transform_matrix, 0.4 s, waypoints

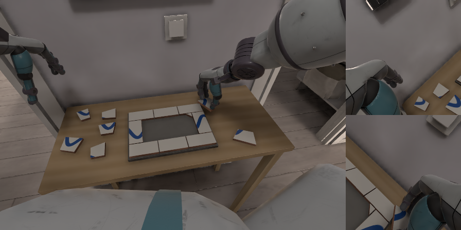R 680 -319 75, 1 -1 -100, 89 45 0, 44, tips 22 25 153, 30 88 154, 6 91 154. L 571 185 225, 0 0 -100, -100 0 0, 119, tips 21 14 152, 30 -130 154, 6 -130 154. Camera 153 -208 525, 70 4 -71, 4 -100 -1
right matrix: -0.454 0.891 0.006 0.680 0.891 0.454 -0.008 -0.319 -0.010 0.001 -1.000 0.075; gripper: 0.044; thumb: 0.022 0.025 0.153; index: 0.030 0.088 0.154; middle: 0.006 0.091 0.154
left matrix: 0.001 -1.000 -0.001 0.571 -1.000 -0.001 0.000 0.185 0.000 0.001 -1.000 0.225; gripper: 0.119; thumb: 0.021 0.014 0.152; index: 0.030 -0.130 0.154; middle: 0.006 -0.130 0.154

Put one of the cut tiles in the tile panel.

right matrix: -0.786 0.618 0.006 0.658 0.618 0.786 -0.002 -0.282 -0.006 0.002 -1.000 0.075; gripper: 0.029; thumb: 0.023 0.035 0.151; index: 0.030 0.082 0.153; middle: 0.006 0.087 0.153
